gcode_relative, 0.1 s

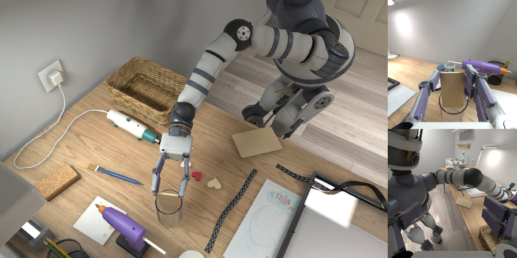R 336 -55 360, -46 82 -34, 87 49 1, 120. L 583 512 156, 34 93 -14, 94 -34 -1, 54. Camera 612 880 858, -15 -60 -78, -98 21 2

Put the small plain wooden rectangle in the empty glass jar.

T2 G91 G1 X0.1 Y-0.6 Z-10.2 A0.0 B0.0 C0.0 S44.3
